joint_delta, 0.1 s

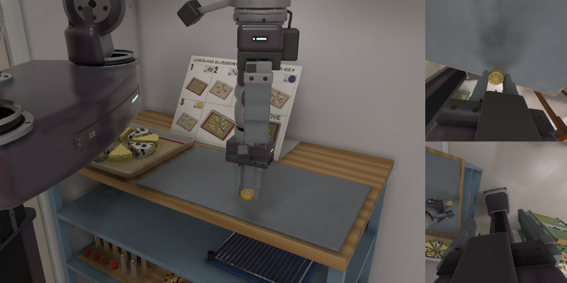R joints -28 9 21 113 0 38 28, 348 -34 325, 0 0 -100, 0 -100 0, 94. L joints 11 42 45 97 2 -3 57, 340 244 62, -1 0 -100, 94 -33 -1, 35. Torso joints 880. Base. Camera 342 -503 480, -10 92 -37, 99 11 -1

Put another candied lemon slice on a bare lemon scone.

R500500500500500500500500 L501500499499500501499496 B500500500
